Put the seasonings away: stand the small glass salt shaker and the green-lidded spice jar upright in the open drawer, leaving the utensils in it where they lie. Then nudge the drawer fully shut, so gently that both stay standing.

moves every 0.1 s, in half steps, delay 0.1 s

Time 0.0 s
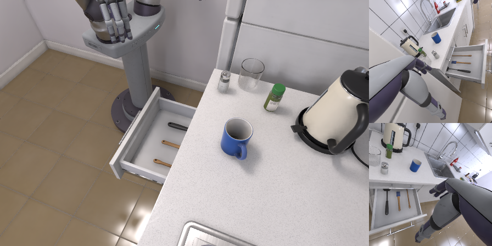C555 R456596409502600499545498411106t516488636i528615637m506616638r482616634 L513600476501600499454501589106t517512636i528385637m505384638r482384634

hold
R520504496502500499500t500506501i499494501m500494500r501494500
R553512488503498495500t500511501i499489501m500488500r501488500
R587522481508494491500t500512501i499488500m500488500r501488500
R608528479511490485500t500512500i499490500m500488500r501489500
R620534477513488478500t500501500i500501500m500499500r500495500
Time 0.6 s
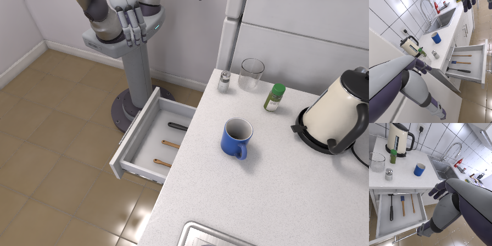C555 R470599406507600504548500412087t517500637i527603638m505604638r483604634 L513600476501600499454501589106t517512636i528385637m505384638r482384634

R621536475518488474500t500510501i500496501m500496500r500495500
R621538475519486473500t500502500i500498500m500497500r500498500
R621538475519484470500i500498500m500495500r500498500
R620540477519486470500t500499499i500499499r500499500
R621544478519486470500i500498500m500499500
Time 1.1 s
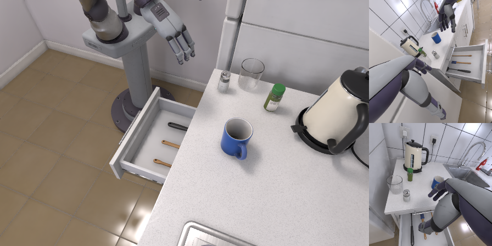C555 R504609401528593523560502420076t517506637i527599639m505597638r484598634 L513600476501600499454501589106t517512636i528385637m505384638r482384634

R611546482516488473500i500497500
R599548484513490478500t500510500i500496500m500497499
R580546489510494484500t499500500i500499500m500500499
R563542493507496489500t500498500m500501500
R540526497
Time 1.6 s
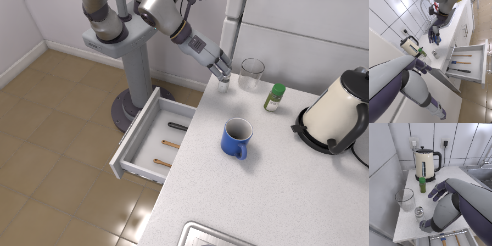C555 R531621398541583538567500426070t516510637i527596638m505596637r484598634 L513600476501600499454501589106t517512636i528385637m505384638r482384634

R517512498500500497500
hold
hold
R501502502
R507522508
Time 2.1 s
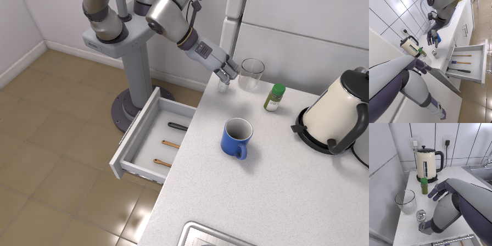C555 R535623397543582539568499427074t517506637i527596638m506597638r484598634 L513600476501600499454501589106t517512636i528385637m506384638r482384634

R513544512
R517556517
R517556517
R516548515
R512538511
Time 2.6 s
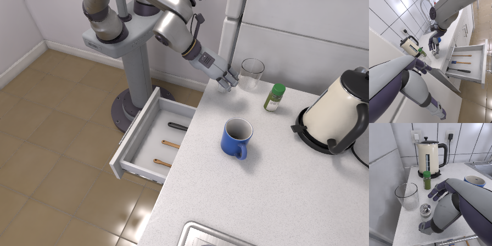C555 R539636401543582539568500427074t517506637i527596638m506597638r484598634 L513600476501600499454501589106t517512636i528385637m505384638r482384634

R507520505
R501506502
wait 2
R500500500t500503500i500499500m500497500r500497500
R500502500t500508500i499494500m500492500r501492500
R503504500t500512500i499490500m500488500r501488500
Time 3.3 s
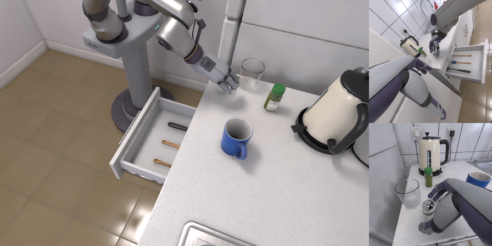C555 R540640402543582539568499426073t517507637i527596638m506597638r484597634 L513600476501600499454501589106t517512636i528385637m506384638r482384634

R503504500t500511500i499490500m500488500r501488500
Rt500510500i499489500m500488500r501488500
R501502502t500509500i499487499m500488500r501488500
Rt500509500i499486499m500488500r501487500
Rt500510500i499488500m500490500r501494500
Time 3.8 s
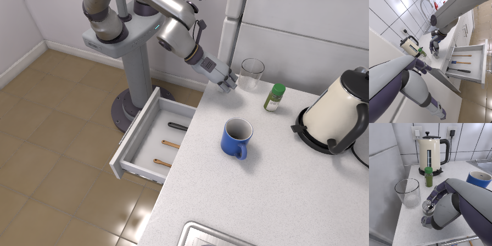C555 R540640403543582539568499426040t517523637i525580638m505578638r486578634 L513600476501600499454501589106t517512636i528385637m506384638r482384634

Rt500499500i500495500m500501500r501494500
R498498501t500503499i500500499m500498499
R494480505t500510497i500498498m500496498
R489458509t501513497i500496498
R486444512i500495499m500495498
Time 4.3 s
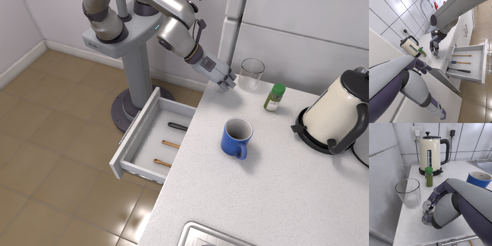C555 R540639403543582539568500427031t517526637i524572638m506574638r487568634 L513600476501600499454501589106t517512636i528385637m506384638r482384634

R485448510t501511498i500494499m500494498
R491466505t501513497i499493498
R497488503t501514497i499492498m500493498
R500498500
Rt501515496i499492498m500492497r500499500
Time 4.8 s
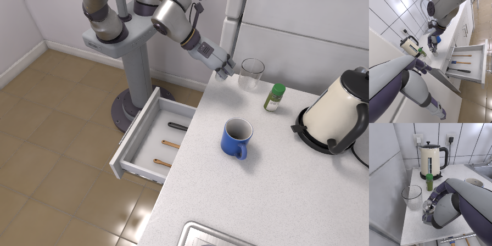C555 R537629405543582539568499426029t517527637i524572637m506574638r487568634 L513600476501600499454501589106t517512636i528385637m505384638r482384634

R494500500
R463500500
R428502499
R400512497
R387526494
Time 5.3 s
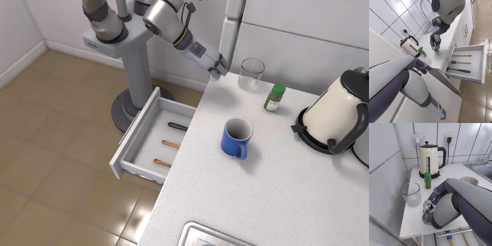C555 R529629405543582539568499426029t517527636i524572638m506574638r487567634 L513600476501600499454501589106t517512636i528385637m505384638r482384634

R388546486
R401568480
R427590476
R448608476
R470622478
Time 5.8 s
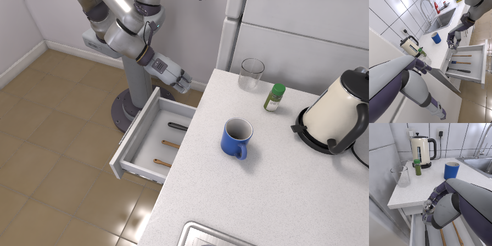C555 R502644401543581539568499426029t517527636i524572638m506573638r487567634 L513600476501600499454501589106t517512636i528385637m505384638r482384634

R487626482
R498630486
R502630487
R506622492
R508616493
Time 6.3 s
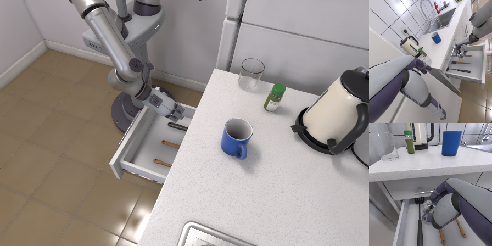C555 R499679396543581539568500427029t517527636i524572638m505573638r487567634 L513600476501600499454501589106t517512636i528385637m506384638r482384634

R508600493500500500500
R506588495
R505568496
R503558497
R502544499
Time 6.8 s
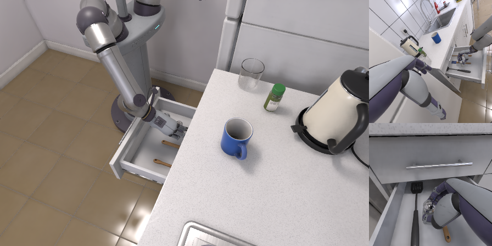C555 R500707394543581540568500427029t517527636i524572638m506573638r487567634 L513600476501600499454501589106t517512636i528385637m505384638r482384634

R502532499
R500514497
hold
hold
R498506501
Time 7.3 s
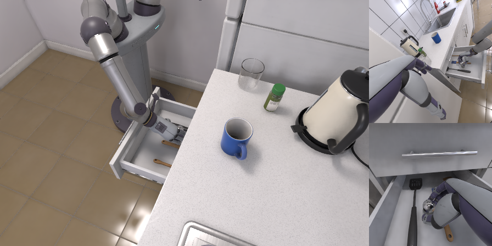C555 R501712394543581539568500427029t518527636i524571638m505573638r487567634 L513600476501600499454501589106t517512636i528385637m506384638r482384634

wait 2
R500504500t499511498i500494499m500495499
R500502500t500504499i500498499m500498499
Rt500499500i500501500m500501500r500501500
R497496500t500499500m500501500r500502500
R493472498t500499500i500502500m500502500r500503500
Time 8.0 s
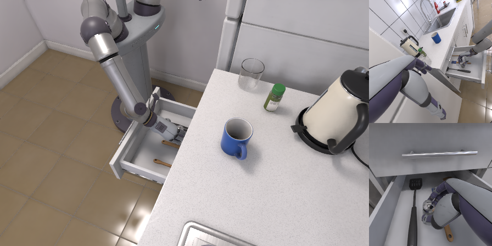C555 R501712394543581539568500427032t518525637i524572637m505574638r487568634 L513600476501600499454501589106t517512636i528385637m506384638r482384634

R489440493t500498500i500503500m500503500r500503500
R482408492t500495500i501507500m500507500r499507500
R478388493t499490500i501512500m500512500r499514500
R482380497t499486500i502516500m500515500r498520500
R489378502t499488500i501514500m500513500
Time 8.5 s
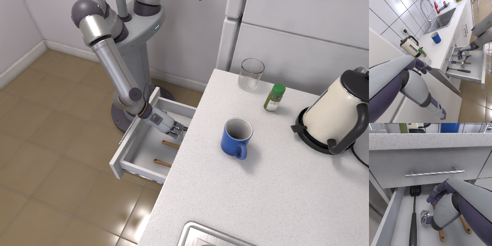C555 R497690392543581539568499426050t517518637i525583638m506584638r486580634 L513600476501600499454501589106t517512636i528385637m506384638r482384634

R498380504r499512499
R508380503
R513380497500500497500r500503500
R517384486499500496500
R536394480497504490500
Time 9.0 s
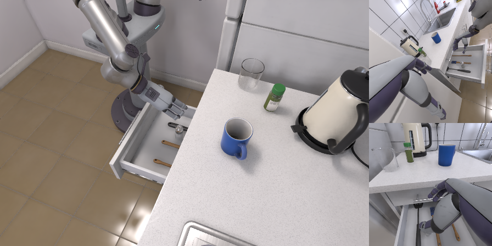C555 R497660393544581539568499426070t516508637i526594638m506595638r484595634 L513600476501600499454501589106t517512636i528385637m505384638r482384634

R557404477492508481500
R577422470487512472500
R589436466485516468500
R594444462486520465500
R591446459486526465500
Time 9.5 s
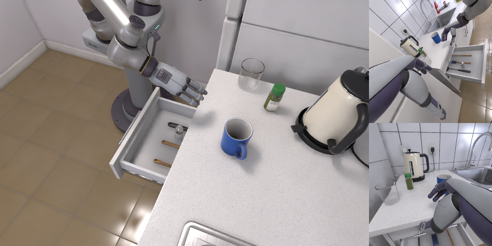C555 R515636385561574528559480422070t516508637i526594638m506595638r484595634 L513600476501600499454501589106t517512636i528385637m505384638r482384634

R584452457488530468500
R579456456491532471500
R570462459496534477500
R562470462500534482500
R559480470505532485500
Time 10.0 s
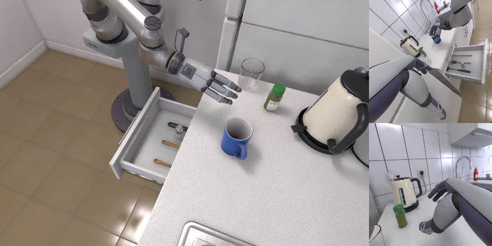C555 R539622373583555502528460413070t516508637i526594638m505595638r484595634 L513600476501600499454501589106t517512636i528385637m506384638r482384634

R554490477509530489500
R553496488515528493500
R551506498519524497500
R550512510524520500500
R551518520528514502500
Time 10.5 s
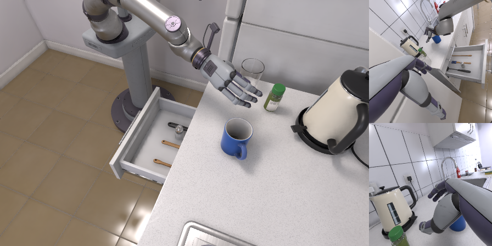C555 R555618368586549484500469405070t516508637i526594638m506595638r484595634 L513600476501600499454501589106t517512636i528385637m505384638r482384634

R553520537530508504500
R552524545531502505500
R546518548527498503500
R534514539520496502500
R519506526511496501500
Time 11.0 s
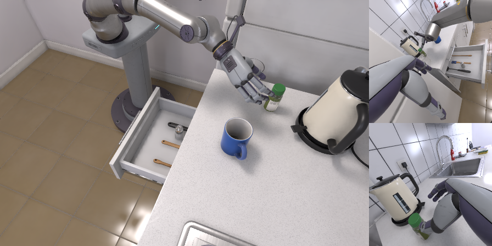C555 R568624378582556493495496400070t516508637i526594638m505595638r484595634 L513600476501600499454501589106t517512636i528385637m505384638r482384634

hold
hold
hold
hold
R513520500t500498500i500502500m500502500r500502500
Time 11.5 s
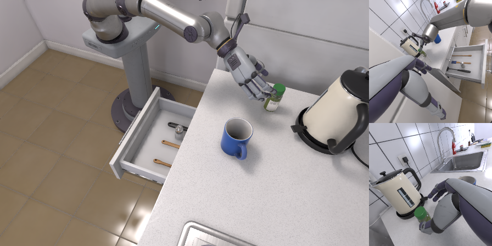C555 R571624382582557497496501400070t516508637i526594638m505595638r484595634 L513600476501600499454501589106t517512636i528385637m505384638r482384634

R528540499
R538550499
R538548499
R533544498
R527532498
